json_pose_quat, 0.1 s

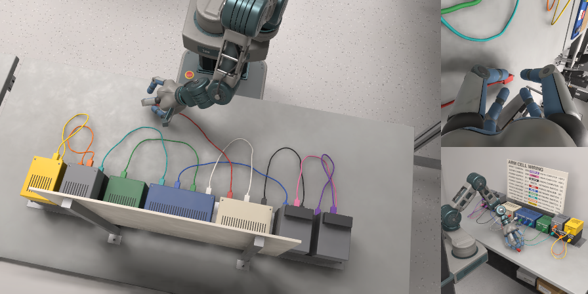R 374 -160 41, -14 -71 -69, -79 -34 51, 40, tips 0 -30 157, 29 0 157, 0 29 157, -29 0 157. Base. Camera 927 152 1248, -33 -5 -94, -17 98 1
{"arm": {"position": [0.374, -0.160, 0.041], "rotation": [0.374, 0.812, -0.434, 0.114], "gripper": 0.040, "thumb": [0.000, -0.030, 0.157], "index": [0.029, 0.000, 0.157], "middle": [0.000, 0.029, 0.157], "ring": [-0.029, 0.000, 0.157]}, "base": [0.000, 0.000, 0.000]}

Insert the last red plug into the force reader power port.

{"arm": {"position": [0.373, -0.166, 0.031], "rotation": [0.374, 0.812, -0.434, 0.115], "thumb": [0.000, -0.029, 0.157], "middle": [0.000, 0.030, 0.157], "ring": [-0.028, 0.000, 0.157]}}
